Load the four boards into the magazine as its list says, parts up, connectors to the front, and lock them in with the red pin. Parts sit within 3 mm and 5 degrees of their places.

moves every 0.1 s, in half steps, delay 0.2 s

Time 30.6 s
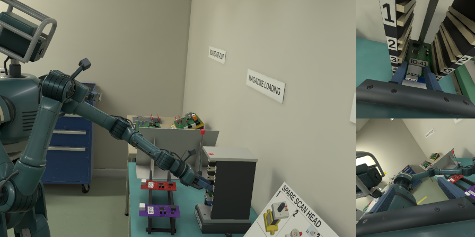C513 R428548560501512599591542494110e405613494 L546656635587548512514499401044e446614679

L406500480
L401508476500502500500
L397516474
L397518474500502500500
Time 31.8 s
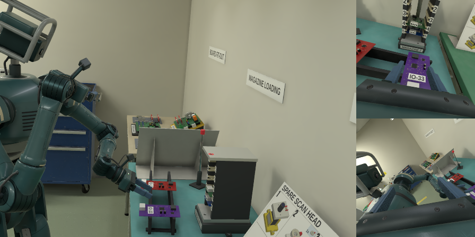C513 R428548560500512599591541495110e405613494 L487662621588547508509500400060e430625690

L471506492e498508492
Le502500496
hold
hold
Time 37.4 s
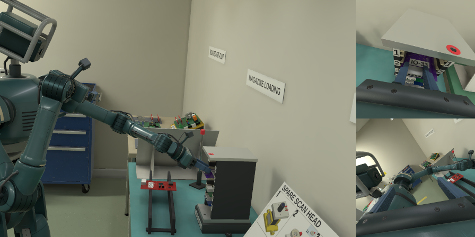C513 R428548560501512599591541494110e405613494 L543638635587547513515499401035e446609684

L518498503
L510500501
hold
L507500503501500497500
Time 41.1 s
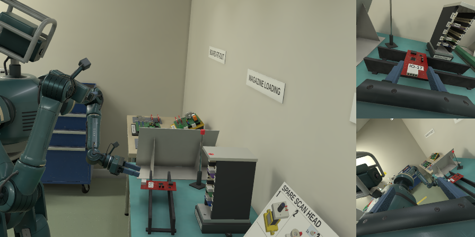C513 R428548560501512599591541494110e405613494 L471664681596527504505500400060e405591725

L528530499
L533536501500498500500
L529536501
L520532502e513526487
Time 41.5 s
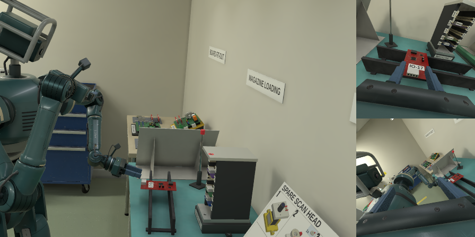C513 R427548560501512599591541494110e405613494 L473667681596527505505500400050e406594724

L512524500
L507512500
hold
hold
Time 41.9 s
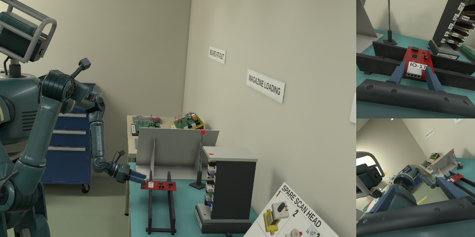C513 R428548560501512599591541494110e405613494 L478673682596527505506500400050e408599722

L500500500501500502472
hold
hold
hold
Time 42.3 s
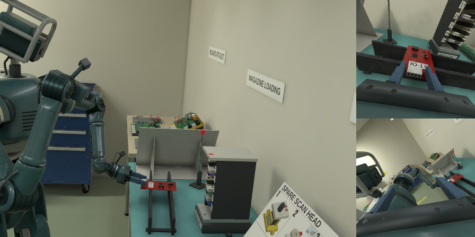C513 R428548560501512599591541494110e405613494 L478674682596528505506500400049e408600722

hold
hold
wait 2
L499476498
L501452494
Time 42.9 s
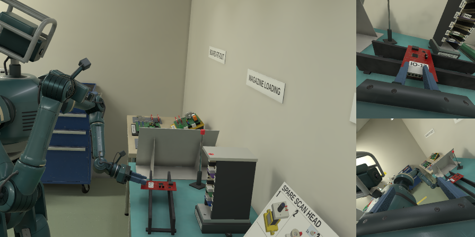C513 R428548560501512599591541494110e405613494 L478674682596528506506500400035e408600722

L509432476
L516426453499498498500
L523426430499496498500
L527432413501496497500
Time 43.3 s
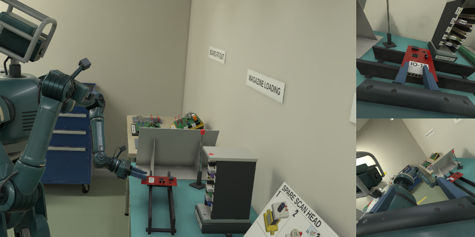C513 R427548560501512599591541494110e405613494 L479665679596528505506500400035e408594723

L530436407502496499500
L530438407500496500500
L530438407499496498500
L530436407499496498500
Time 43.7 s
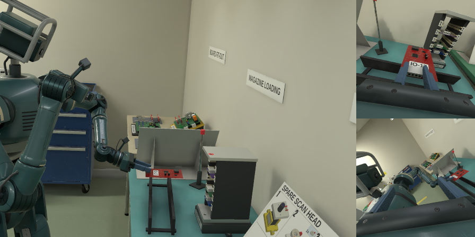C513 R428548560501512599591541494110e405613494 L484651663596528509509500400035e412599720

L531436408501496497500
L533436409501496497500
L547442420e566532420
L559450431500498500500
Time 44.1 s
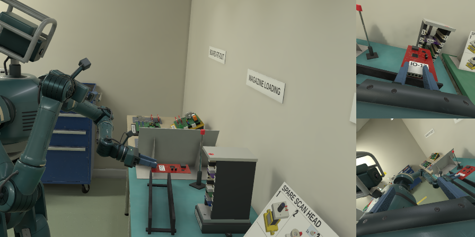C513 R428548560501512599591541494110e405613494 L491638643595528512513500401035e422612709

L562468460500498500500
L554484485
L532494499
hold
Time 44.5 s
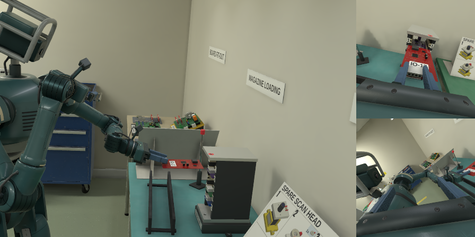C513 R428548560501512599591541494110e405613494 L500628630595528514515500401035e434617694

hold
hold
L512500504
L525498506498502501500
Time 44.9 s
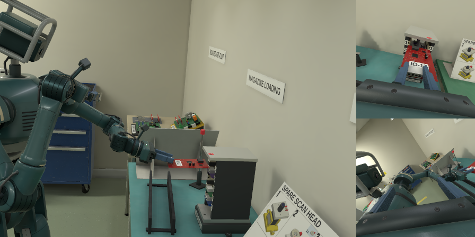C513 R428548560501512599591541494110e405613494 L506627629595528514515500401035e435616693

L529498506
L525498506
L524500504
L525498503
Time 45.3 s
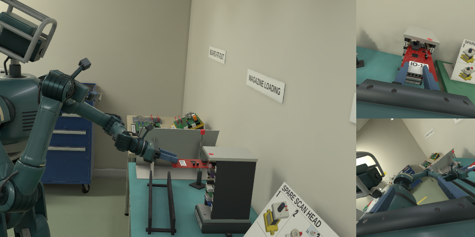C513 R428548560501512599591541494110e405613494 L511627630595529513514499401035e436615694

L538500505
L551500506
L565500510
L575498511
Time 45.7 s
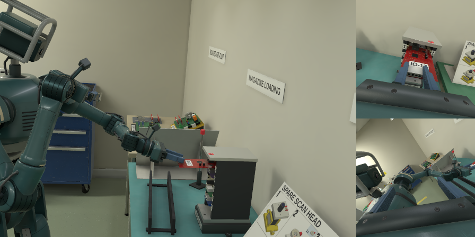C513 R427548560501512599591541494110e405613494 L518627631595529514514499401035e437614693

L578498513
L577500511
L575500511
L569498509
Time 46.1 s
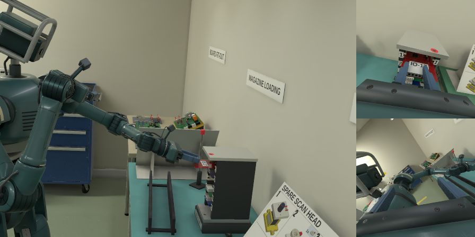C513 R428548560501512599591541494110e405613494 L534627634595529514514499401035e441613690

L552498508
L535500507
L524500504
L518498503
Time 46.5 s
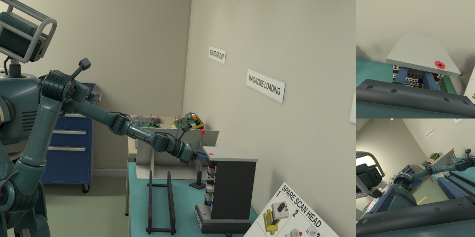C513 R428548560501512599591541494110e405613494 L546627636595529513514499401035e445611685

L511498503502500499500
hold
hold
L506500501499500498510
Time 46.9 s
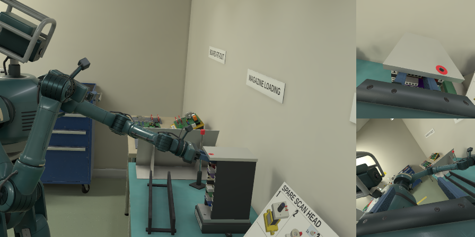C513 R427548560501512599591541494110e405613494 L549627636595529513514500401035e446611683

L506500501499500498509
L503500501
hold
L496496498
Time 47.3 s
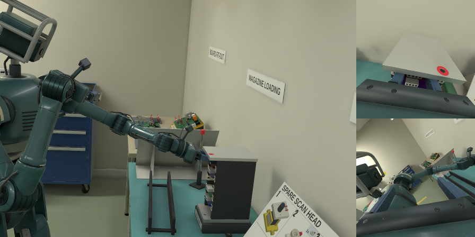C513 R428548560501512599591542494110e405613494 L549627636595529513514499401044e446611683

L493494497
L474492495
L451488493500500500500
L425486489
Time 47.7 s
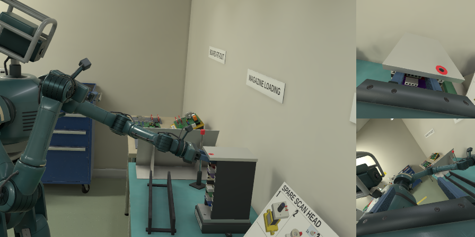C513 R428548560501512599591542494110e405613494 L548627636595529513514500401044e446611683

L418482492503502498506
L447460509516512492500
L488436533532524487500
L523432564545534489500
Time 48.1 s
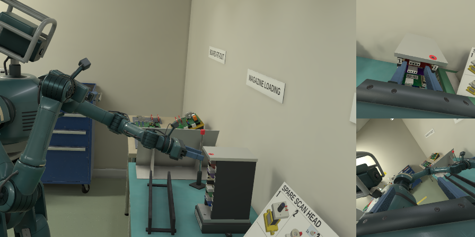C513 R428548560500512599591541494110e405613494 L533622634596527512512501401050e442611689

L537444587547536497500
L534466613535528507500
L521488626518514517500
L511504632500498523500
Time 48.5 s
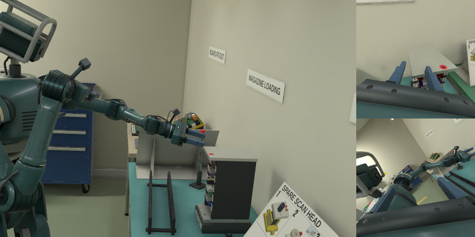C513 R428548560501512599591541494110e405613494 L538609649598521497490531406050e436599704

L504510633488484526500
L499518637481474526500
L497518636477466524500
L489520636474460523500
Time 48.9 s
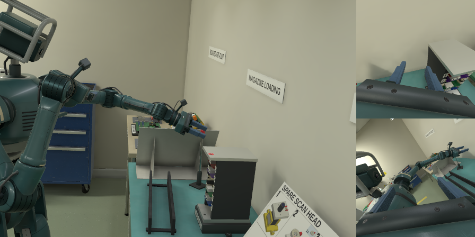C513 R428548560501512599591541494110e405613494 L540610677593537499488527405050e426588716

L483518637474456523500
L476518632476454522500
L472518618478456521500
L473514594482464516500
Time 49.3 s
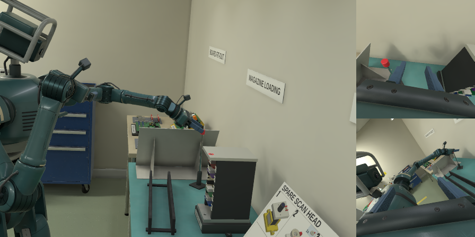C513 R428548560501512599591541494110e405613494 L537614706583553517514509401050e421584720

L480510564487474510500
L488506533494486506500
hold
hold
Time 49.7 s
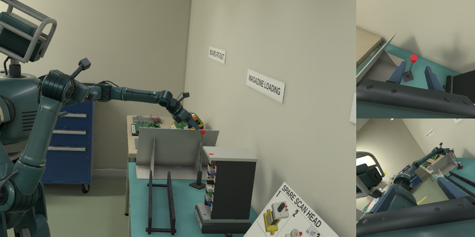C513 R427548560501512599591541494110e405613494 L532617723572564528536500407050e419582721

hold
L518512506502500499490
L534522514
L542530514502500499500
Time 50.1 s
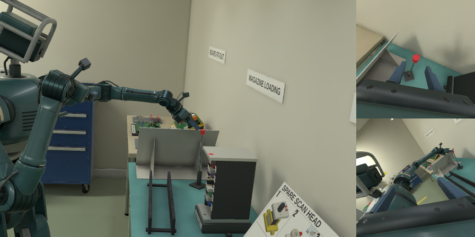C513 R427548560501512599591541494110e405613494 L532617724571564528537500407050e418582721

L539526514
L531520512
L524512509502500499500
L515506505
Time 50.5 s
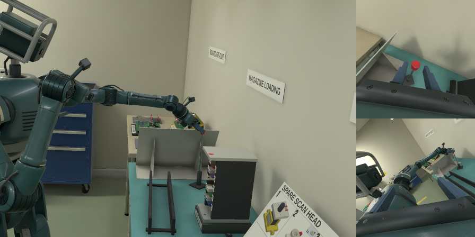C513 R428548560501512599591541494110e405613494 L540623727571564529537500407040e425586717

hold
hold
L498498501499500498469
L498500501
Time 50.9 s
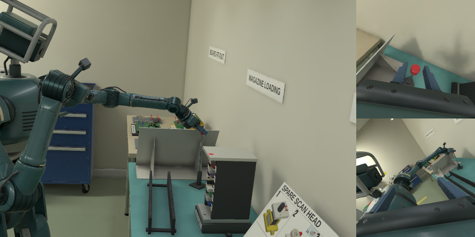C513 R428548560501512599591541494110e405613494 L542624728572563529537501407040e428587714

L500500500500500500500
hold
L500500500
hold
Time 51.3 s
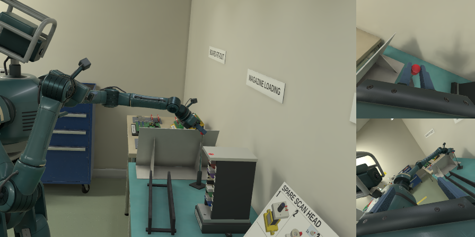C513 R428548560501512599591541494110e405613494 L542624728572563529537500407022e428587715

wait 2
L500478500
L500452500e499482503
L499426498e504476502
L497414499e501478502
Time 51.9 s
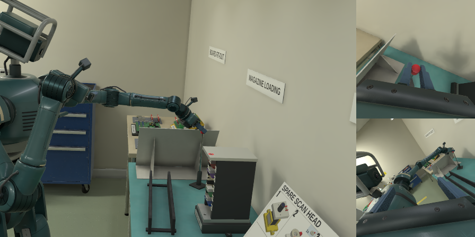C513 R428548560501512599591542494110e405613494 L542621728572563529537501407021e428587715

L494408499e501478502
L489408497e499476503
L465416493
L440424490
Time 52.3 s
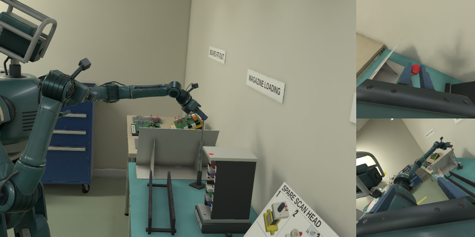C513 R428548560501512599591541494110e405613494 L541604728572563529537501407021e428582715

L417434490
L407440487498500501500
L411440477
L423436463498502501500
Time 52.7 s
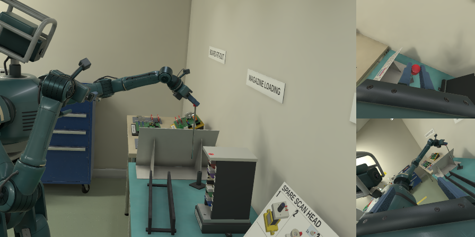C513 R428548560500512599591541495110e405613494 L528588725572563529537501407021e420578720

L452436440498508501500
L481438420498512501500
L509440403500514500500
L523444399500514500500
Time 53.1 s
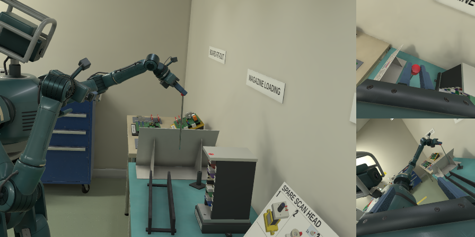C513 R427548560500512599591541495110e405613494 L514574716572564526533500406021e411575724

L525444400500514500500
L524444401500514500500e573480451
L525444400500514500500e568474446
L525444400501512497500
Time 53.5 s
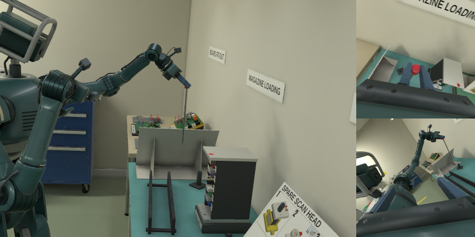C513 R428548560501512599591541494110e405613494 L518563695574565518524500403021e425574717

L524446401501512497500
L524446401500514500500
L525448400500514500500
L527456403501514497500
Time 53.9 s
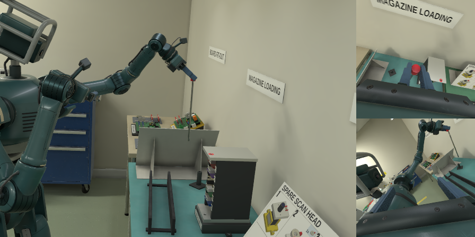C513 R428548560501512599591542494110e406613494 L523553677576564512516500401021e439568705

L534470406501512497500
L538482413499510498500
L543494417500508500500
L544502419500506500500
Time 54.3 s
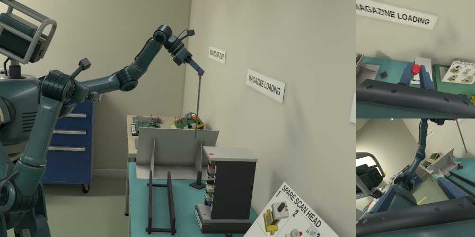C513 R427548560501512599591541494110e406613494 L530543654576564504505500400021e449561690

L545504421499506498500
L543504422501506497500
L537504435502506499500
L528502450
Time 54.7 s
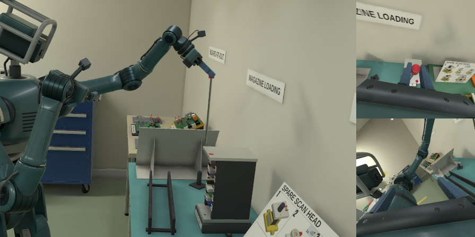C513 R428548560501512599591541494110e406613494 L540544637576564500500500400021e455558676

L517500473499502498500
hold
hold
hold
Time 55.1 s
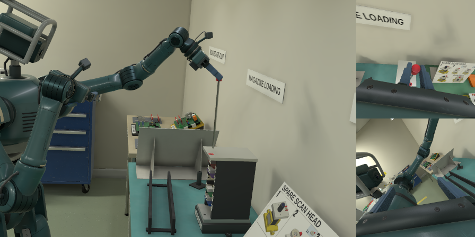C513 R428548560501512599591541494110e406613494 L545545628577564498498500400021e457555665

L499500498
L499502494
L496504490501500502500
L496504490
